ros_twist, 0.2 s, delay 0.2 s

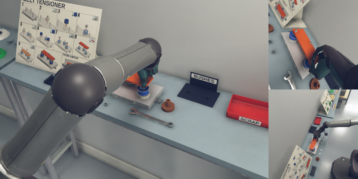R 624 -73 958, -1 -1 -100, 84 55 -1, 1, tips 18 34 105, 21 58 108, 6 43 69, -10 40 61, -21 40 55. Base. Camera -100 -523 1641, 63 43 -64, 52 -85 -6

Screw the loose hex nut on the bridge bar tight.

twist: {linear: {x: -0.004, y: 0.000, z: 0.003}, angular: {x: 0.01, y: -0.01, z: -1.31}}
gripper: {position: 0.000}
thumb: {thumb_x: 0.000, thumb_y: 0.000, thumb_z: 0.000}
index: {index_x: 0.000, index_y: 0.000, index_z: 0.000}
middle: {middle_x: 0.000, middle_y: 0.000, middle_z: -0.009}
ring: {ring_x: 0.000, ring_y: 0.004, ring_z: -0.008}
little: {little_x: -0.001, little_y: 0.004, little_z: -0.006}
cmd_vel: {linear: {x: 0.000, y: 0.000}, angular: {z: 0.00}}
